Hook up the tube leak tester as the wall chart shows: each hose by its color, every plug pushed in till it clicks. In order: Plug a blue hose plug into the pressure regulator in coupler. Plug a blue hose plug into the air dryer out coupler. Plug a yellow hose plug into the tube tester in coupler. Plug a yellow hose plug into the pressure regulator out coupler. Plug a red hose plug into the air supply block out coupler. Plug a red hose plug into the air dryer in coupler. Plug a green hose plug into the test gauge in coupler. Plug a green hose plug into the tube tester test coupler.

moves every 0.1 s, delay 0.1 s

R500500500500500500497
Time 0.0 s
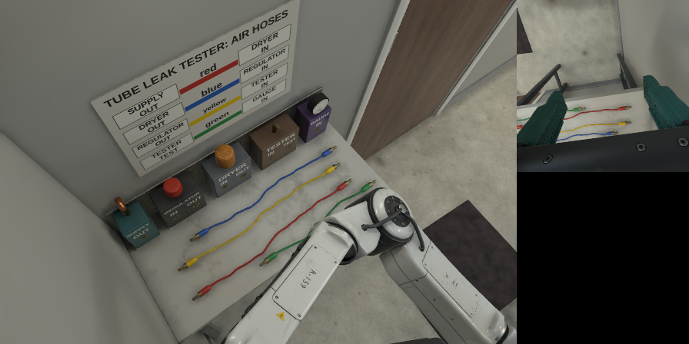C563 R506681244500600500418500442094e546658306

R498502503500501500500e504497502
R495505508499503499491e510493506
R491510516498506499500e516491510
R486515524498509499483e521489513
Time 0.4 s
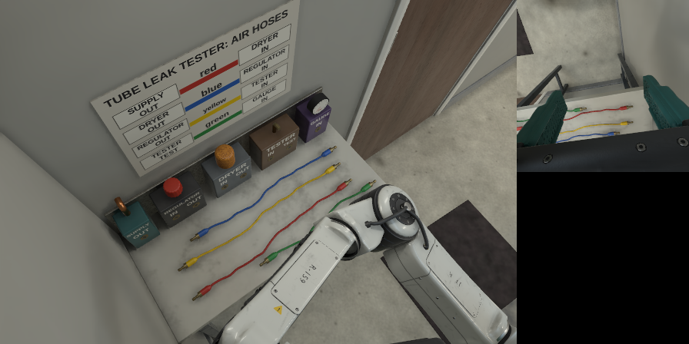C563 R505682246501600499417500445093e548656307

R483518530497511499500e519496513
R481519532497511498490e513507512
R480520533497511498500
R480521533497512499493e510508510
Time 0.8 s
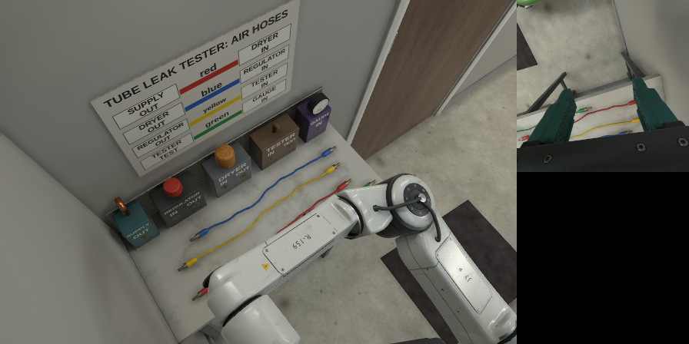C563 R497690258503600495409500458070e555655313

R481522534497512500500e511504509
R480522535497512500493e507509508
R478522534496512499500e502514506
R478521534496512499493e499515504
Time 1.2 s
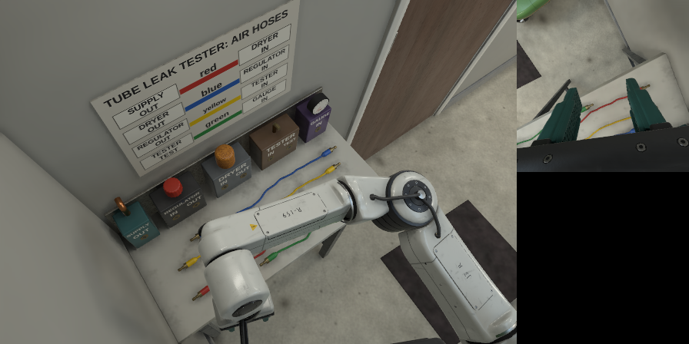C563 R489700273503599489403500475056e558659316

R480520534497512500500
R482519535497512500493
R482520535497512500500
R481521534497511500494
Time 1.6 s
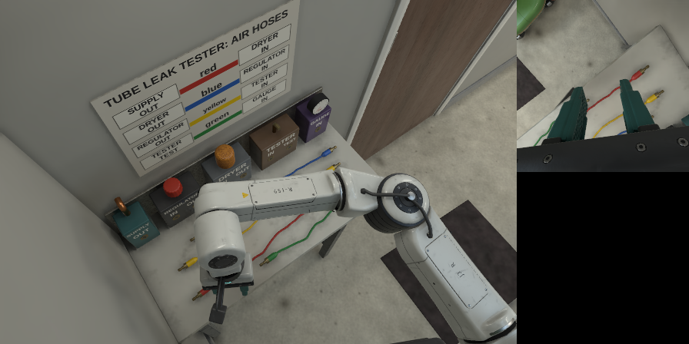C563 R480708288501599483400500492042e558666318

R481521531497511500500
R483518529497510501500
R488513524498508501500
R492509517499506501500
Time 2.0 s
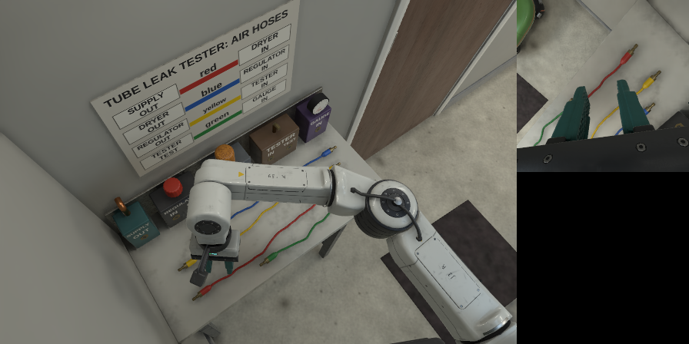C563 R473717301498598478400500508036e555672317

R495505509
R498502503500501500500
hold
hold
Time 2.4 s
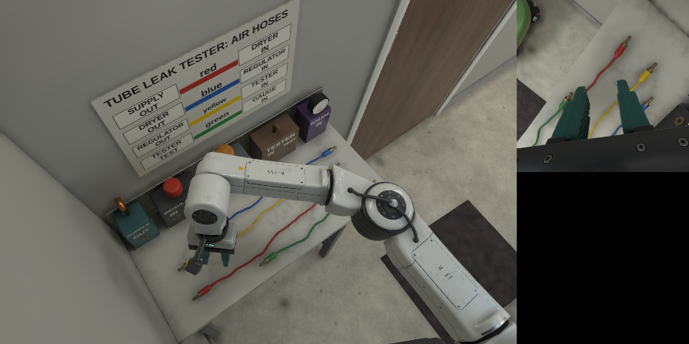C563 R471719304497597478401500512036e554674317

hold
hold
R500499500
R500498500
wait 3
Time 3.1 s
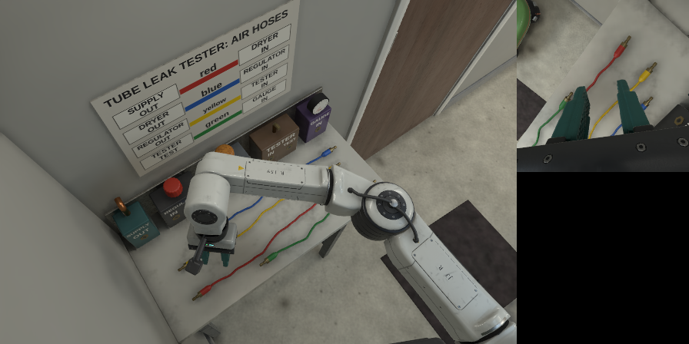C563 R471718304497597478401500512036e554674317

R498503502498503500500
R496506506497506501500
R493509511495509501500
R491511515493512502500
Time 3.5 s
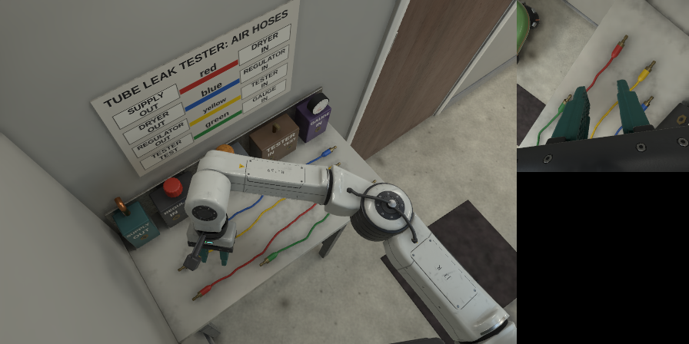C563 R470720306495597475402500517036e554675317

R490514517492514502500
R491515519492515503500
R490516519492515503500
R489518519492516504500
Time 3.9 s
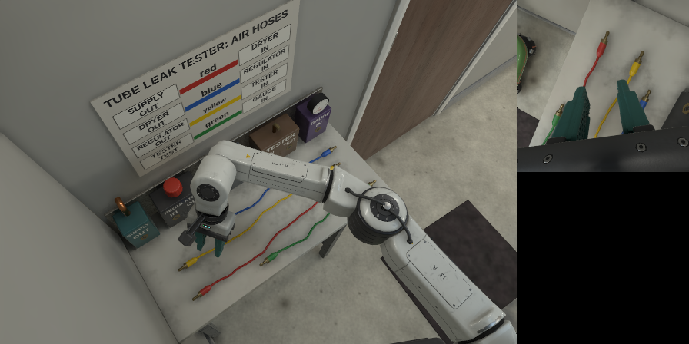C563 R466726314486593466407500537036e554681317

R489518517492516504500
R490519517493516505500
R490520518493515505500
R490522519493515505500
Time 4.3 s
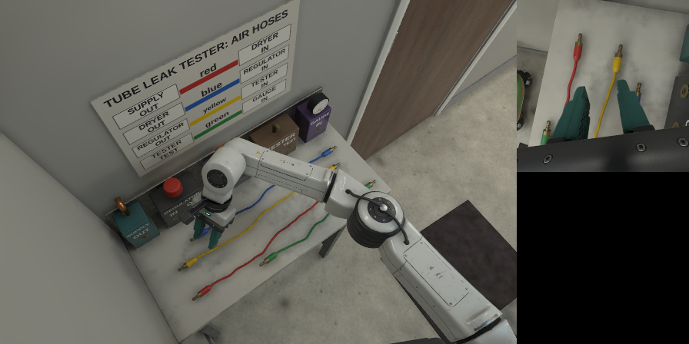C563 R461734321472587460418500558036e555689318

R490523519494516506500
R491524518495516506500
R491524517495514506500
R492523515496513506500
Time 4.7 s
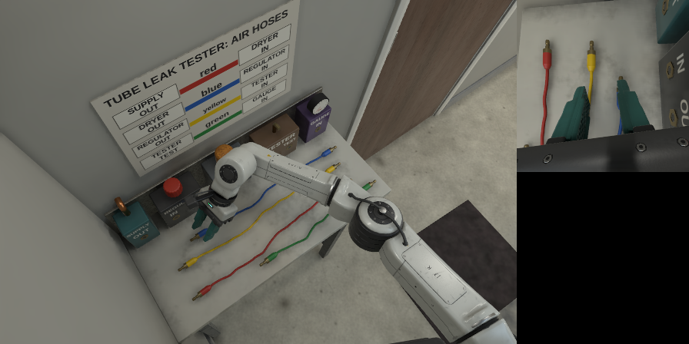C563 R457744329456581461433500574036e558698319

R494518511497510504500
R497512507498506503500
R498506503
hold
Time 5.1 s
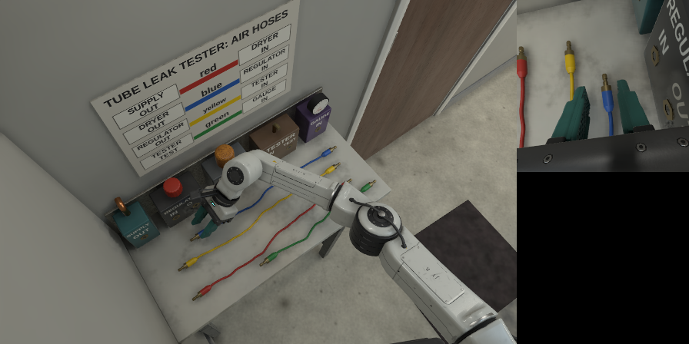C563 R455751333447577463443500582036e560705319

hold
hold
R500504499
R499509499
R499512499
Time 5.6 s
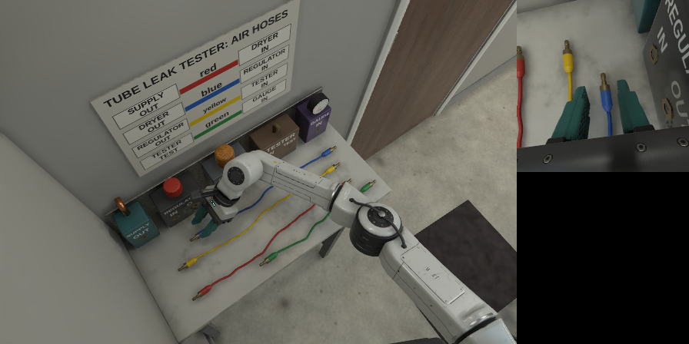C563 R454752333447577463443500582036e560706318

R499512499
R500512499
R500510498
R500507499
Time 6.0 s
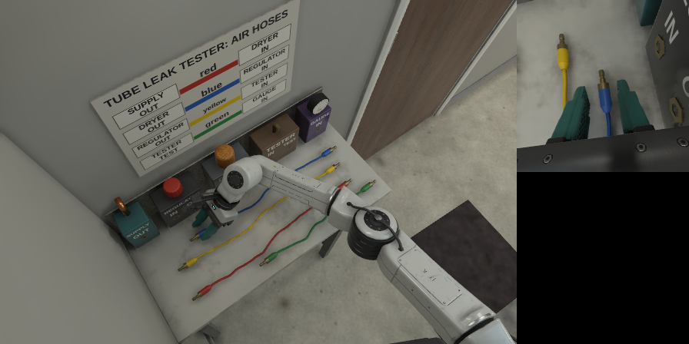C563 R454757333447577463443500582036e559708317

R500505499
R499503499
R499502499
R499502499
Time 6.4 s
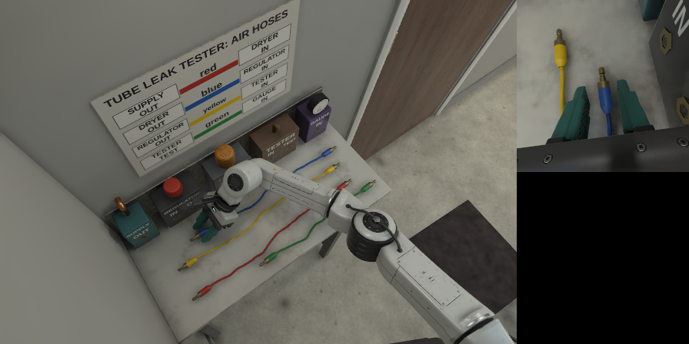C563 R454760333447577463443500582036e558709316

R500502500
R500501500
hold
hold
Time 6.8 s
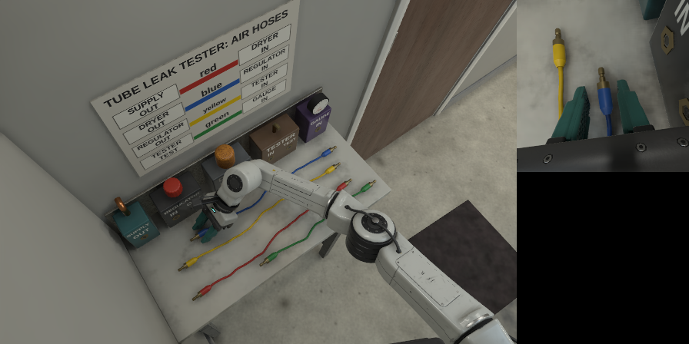C563 R454761333447577463443500582036e558710316

R500500500
hold
R499500500
R500500500
R500501500
R501501501
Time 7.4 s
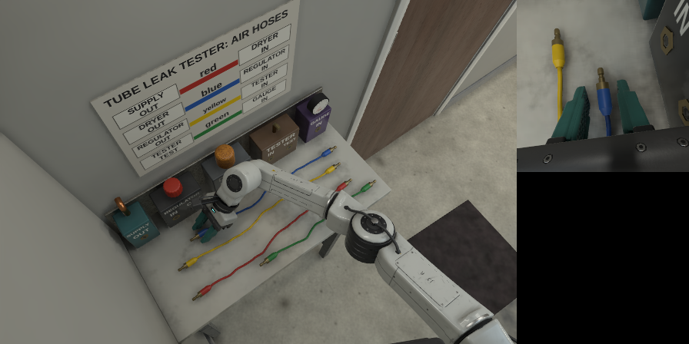C563 R453761333447576463443500582036e557710316

R500500500
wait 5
R501499501500501500465
R502499502
R501499501500500500500
hold
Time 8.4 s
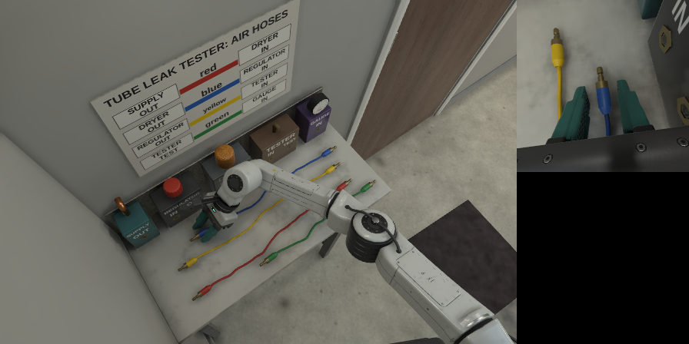C563 R454761333447576464443500582036e558710316

hold
hold
hold
hold
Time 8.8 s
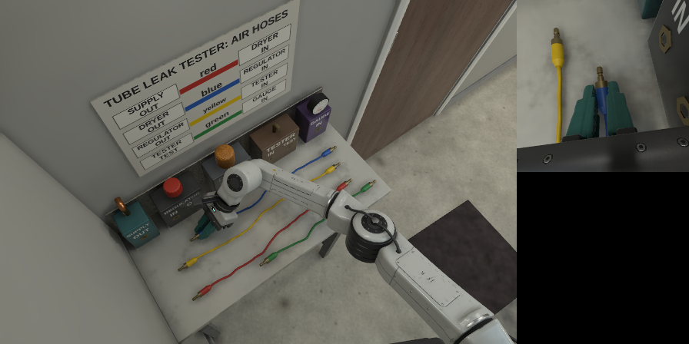C563 R454761333447577463443500582015e558710316

R500494500500503500500
R500488500500506500500
R499485499500510500500
R498485498500513500500
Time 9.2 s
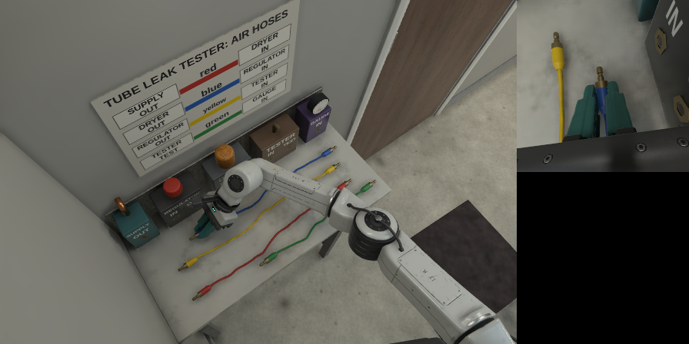C563 R454758333446577466447500585014e560709318

R497487498500516500500
R496490498500517500500
R496492498500517500500
R496493499500517500500
